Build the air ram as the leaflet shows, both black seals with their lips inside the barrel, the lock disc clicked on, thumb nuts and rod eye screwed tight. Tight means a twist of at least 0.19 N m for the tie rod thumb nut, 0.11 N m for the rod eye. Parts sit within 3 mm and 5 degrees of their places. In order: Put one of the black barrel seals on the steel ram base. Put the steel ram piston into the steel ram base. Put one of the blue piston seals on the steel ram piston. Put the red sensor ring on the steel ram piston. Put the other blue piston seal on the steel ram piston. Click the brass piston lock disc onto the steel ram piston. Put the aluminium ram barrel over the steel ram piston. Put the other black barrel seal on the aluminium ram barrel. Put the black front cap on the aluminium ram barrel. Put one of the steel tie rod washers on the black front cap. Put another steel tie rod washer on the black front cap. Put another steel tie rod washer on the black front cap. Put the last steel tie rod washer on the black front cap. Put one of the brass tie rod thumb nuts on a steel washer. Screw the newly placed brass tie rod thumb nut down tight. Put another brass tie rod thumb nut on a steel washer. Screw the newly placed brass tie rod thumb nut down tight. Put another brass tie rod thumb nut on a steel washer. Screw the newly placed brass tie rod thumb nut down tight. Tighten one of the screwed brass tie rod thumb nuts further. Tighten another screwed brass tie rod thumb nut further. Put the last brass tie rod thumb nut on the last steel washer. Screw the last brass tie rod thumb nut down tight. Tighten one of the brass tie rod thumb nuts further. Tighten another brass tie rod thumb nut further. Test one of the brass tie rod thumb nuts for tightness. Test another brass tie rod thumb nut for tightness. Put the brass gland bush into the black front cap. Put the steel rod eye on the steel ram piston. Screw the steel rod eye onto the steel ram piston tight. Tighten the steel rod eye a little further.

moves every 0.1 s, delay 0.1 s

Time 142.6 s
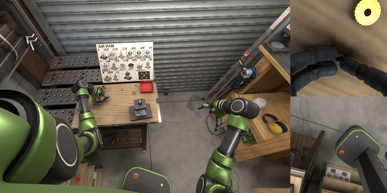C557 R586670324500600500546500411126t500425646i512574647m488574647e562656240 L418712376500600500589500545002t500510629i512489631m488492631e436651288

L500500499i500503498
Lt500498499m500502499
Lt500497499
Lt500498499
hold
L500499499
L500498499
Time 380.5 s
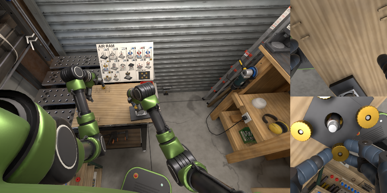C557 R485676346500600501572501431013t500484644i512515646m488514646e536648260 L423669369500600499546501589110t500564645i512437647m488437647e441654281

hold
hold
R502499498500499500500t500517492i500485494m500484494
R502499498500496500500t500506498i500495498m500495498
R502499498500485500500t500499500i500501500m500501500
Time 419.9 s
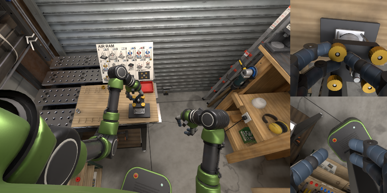C557 R549669310500600500568500427028t500477645i512522647m488522647e554658223 L482676362499600500600501502009t500515643i512482647m488496643e452654283

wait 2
Li500532483m500500501
Lt500485494i500525489
L500499500t500494498i500511496m500500499
L500499502500500499500t500501500i500499500m500499499
L500499502500495499500t500502500i500498500m500498500
L500499502501487499500t500503500i500498500m500497500
L500499503501476500500t500504500i500497500m500495500
L500499503500467500500t500508501i500494499m500482502
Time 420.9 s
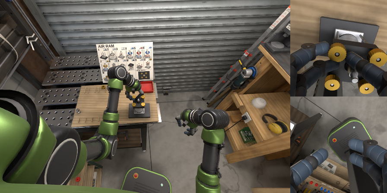C557 R549669310500600500568500427028t500477645i512522647m488522647e554658223 L482676363500600500599500511014t500518643i512479648m488494643e452654283

L499499504500462500500i500496499m500478502
L497499504501460500500t500504501m500477502
L497500501501463500500t500502501m500490502
L498499500501468500500m500500501
L499499499501478500500
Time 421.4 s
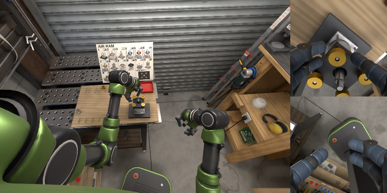C557 R549669309500600500568500427028t500477645i512522647m488522647e554658223 L481676364500600500579500561036t500525645i512475647m488471646e452655276

Lm500504500
hold
hold
hold
Lt500496500i500505500m500505500
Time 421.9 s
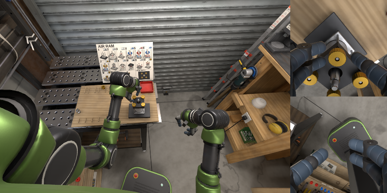C557 R549669310500600500568500427028t500477645i512522647m488522647e554658223 L481676365500600500570500572034t500526645i512475647m488475646e452656275

L500500499499500500500
Lt500496500i500505500m500505500
Lt500496500i500505500m500505500
Lt500496500i500505500m500505500
L500499499500501500500t500496500i500505500m500505500
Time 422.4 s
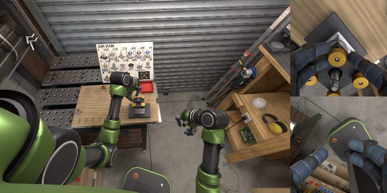C557 R549669310500600500568500427028t500477645i512522647m488522647e554658223 L481676365500600499570500572021t500520645i512482647m488482647e452656275

Lt500496500i500505500m500499500
Lt500501500i500505500m500499500
Lt500495498i500504498m500506498
L500499499500501500500t500487495i500509496m500513496
L500499499501503500500t500488495m500511496
L500499499501506500500t500487495i500510496m500512496
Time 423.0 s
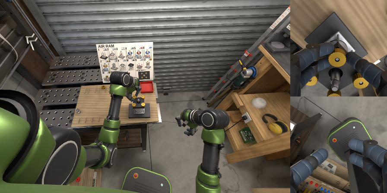C557 R549669310500600500568500427028t500477645i512522647m488522647e554658223 L481676365500600499571501571016t500517645i512486646m488483647e452656275

L500499499500510500500t500485494i500511496m500514495
L501499498500513500500t500484493i500511495m500515494
L501499498500517500500t500482492i500512495m500516494
L501499498500519500500t500480491i500513494m500518493
L501498498500520500500t500478489i500516493m500519492
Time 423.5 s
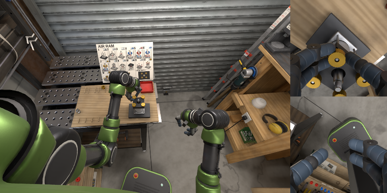C557 R549669309500600500568500427028t500477645i512522647m488522647e554658223 L481677365500600500580501560014t500516644i512487646m488483646e452655276

L500499499500518500500t500477489i500517493m500520492
L500499499500517500500i500518492m500519492
L500499500500515499500m500518492
hold
hold
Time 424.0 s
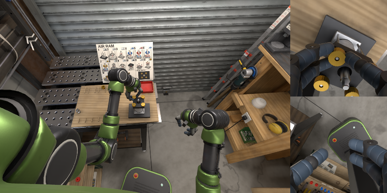C557 R549669310500600500568500427028t500477645i512522647m488522647e554658223 L481677364499600500593501537013t500516644i512485646m488486646e452655280

L499499500500502500500
hold
hold
hold
L500499500501507500500
L500499500501513500500
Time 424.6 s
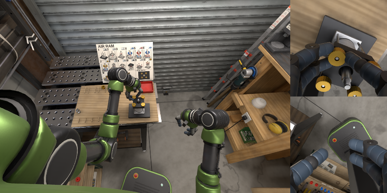C557 R549669310500600500568500427028t500477645i512522647m488522647e554658223 L481677364500600499594501533013t500516644i512485646m488486646e452655281

L500499501501518500500i500521491m500517493
L500499501500518500500
L500499501500514500500
hold
L499499501
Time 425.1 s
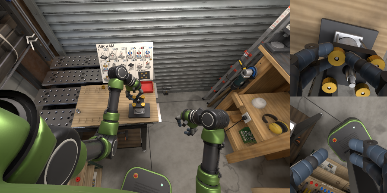C557 R549669310500600500568500427028t500477645i512522647m488522647e554658223 L482677364499600500599501513014t500516644i512484646m488486646e452654284

hold
hold
L500500500500500500500
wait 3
Lt500486494i500514494m500509496
Lt500498499i500503499m500502499
Lt500501500i500499500m500499500
Lt500502500i500498500m500498500
Lt500503500i500497500m500497500
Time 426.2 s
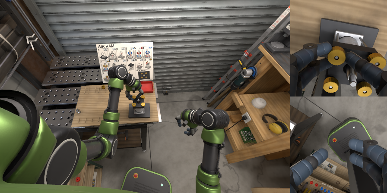C557 R549669310500600500568500427028t500477645i512522647m488522647e554658224 L482677364499600499599501510017t500517644i512482647m488485646e452654284

Lt500506500i500495500m500493500
Lt500507501m500492500
Lt500504501m500493500
Lt500502501m500497500
hold
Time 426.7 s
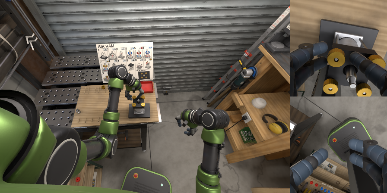C557 R549669309500600500568500427028t500477645i512522647m488522647e554658223 L482677364499600500599501510031t500524645i512476647m488476646e453654283

L500497498m500501500
L499494500
R497498501500499500500 L499489501
R491494506500495500500 L498484500
R481491514500491500500 L493481497500497500500
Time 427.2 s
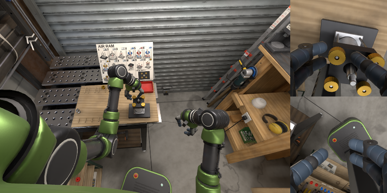C557 R549669310500600500568500427028t500477645i512522647m488522647e554658223 L481675364499600499599501510032t500525645i512476647m488476646e453653284

R467491524500485500500 L482481491500492500500
R454492534500482500500 L470484485500487500500
R443494543500482500500 L460487481500483500500
R436495548500485500500 L456491479500480500500
R433497550501488501500 L456493479500478500500
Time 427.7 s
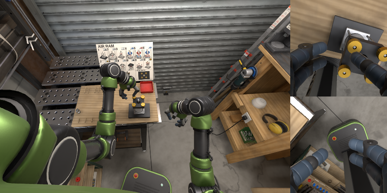C557 R534666321500600499582499442028t500477645i512522647m488522647e553656238 L473668361500600500597500523032t500525645i512476647m488476646e450654281

R434499549501489501500 L458495479500478500500
R440500545501487501500 L460496480500478500500
R448501539501484501500 L462496480500478501500
R458501531501481501500 L463497481500478501500
R467501525501479501500 L463498481500478501500
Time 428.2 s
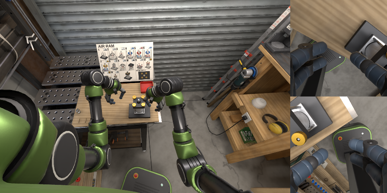C557 R508666342501600499592499460028t500477645i512522647m488522647e544649261 L455666353501600500585500553032t500525645i512476647m488476646e447657271

R474501520501477501500 L463498481500478500500
R477501517501477501500 L463498481500478501500
R480502515500477501500 L462499480500478501500
R482502513500477501500 L461500480500478501500
R484502512500476501500 L459501479500478500500
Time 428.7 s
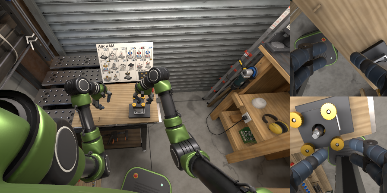C557 R495667352500600500600500492028t500477645i512522647m488522647e538642273 L438665345500600500563500578032t500525645i512476647m488476646e447657262

R485501511500476500500 L458503479500478501500
R486501510500477500500 L458504479500480501500
R486501509501477500500 L462506481500483501500
R487502509501477501500 L472507485499488501500
R488502509500477501500 L483507490499493501500
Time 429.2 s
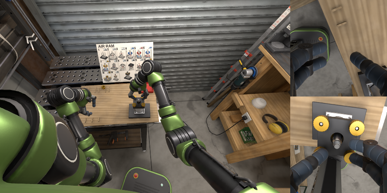C557 R488668357500600500595500530028t500477645i512522647m488522647e533632284 L419667336501600500534500594032t500525645i512476647m488476646e449658256

R488502509500477500500 L492505494
R489503508500477500500
R489504507500476500500 L500500498500499500500
R490504506500477500500
R492505505500480500500
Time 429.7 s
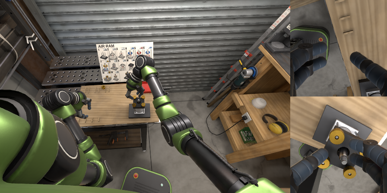C557 R483670362500600500579500561028t500477645i512522647m488522647e527621293 L416669335500600499530501596032t500525645i512476647m488476646e450658255

R495504503500485500500
R498503501500491500500
hold
hold
R501499498
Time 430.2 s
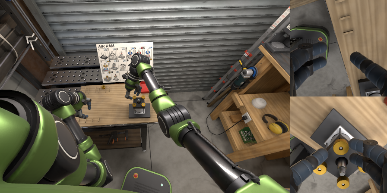C557 R481671363500600499567500574028t500477645i512522647m488522647e525616296 L416669334500600499529501596032t500525645i512476647m488476646e450658255

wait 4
R501499498
hold
hold
R502504498501500501500
R503509498
R504512498
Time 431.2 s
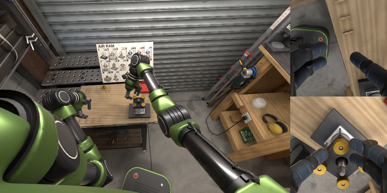C557 R481672363500600500567500574028t500477645i512522647m488522647e525616296 L416669335500600499529501596032t500525645i512476647m488476646e450658255

R503511498
R502508498
hold
hold
hold
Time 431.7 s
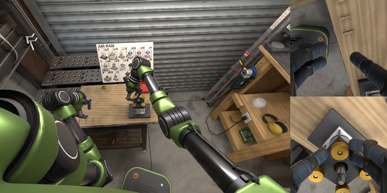C557 R482676363500600500567500574028t500477645i512522647m488522647e526617295 L416669334500600499529501596032t500525645i512476647m488476646e450658255

R500499499t500504500i500496500m500496500
R500499500i500495500m500495500
Rt500504500i500495500m500495500
Rt500505500i500495500m500495500
Ri500495500m500495500
R500499498500501500500t500501500i500499500m500499500
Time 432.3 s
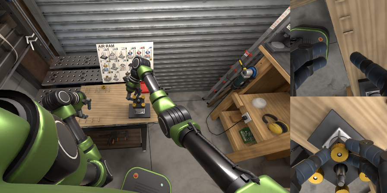C557 R481676363499600500567500574018t500481646i512517647m488517647e526617296 L416669335500600499529501596032t500525645i512476647m488476646e450658255

Rt500509496i500493497m500493497
Rt500519491i500485494m500485494
R501499498500501500500t500525487i500480491m500479491
Rm500480491
R501498499500503500500i500480491m500480491
